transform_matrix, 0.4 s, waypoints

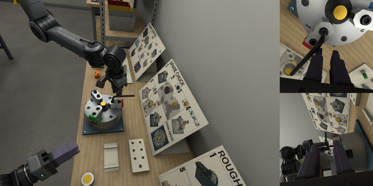R 279 -199 139, 84 54 0, 0 0 -100, 28. L 434 58 162, 8 11 -99, -58 81 4, 18. Base. Camera 404 -433 663, 20 68 -70, 98 -13 15
right matrix: 0.537 0.002 0.844 0.279 -0.844 0.001 0.537 -0.199 0.001 -1.000 0.002 0.139; gripper: 0.028
left matrix: -0.811 -0.579 0.084 0.434 -0.571 0.814 0.106 0.058 -0.130 0.038 -0.991 0.162; gripper: 0.018
base: 0.000 0.000 0.000

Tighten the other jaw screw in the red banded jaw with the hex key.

right matrix: 0.537 0.002 0.844 0.280 -0.844 0.000 0.537 -0.199 0.001 -1.000 0.002 0.140
left matrix: -0.802 -0.591 0.085 0.410 -0.582 0.806 0.111 -0.006 -0.134 0.039 -0.990 0.163
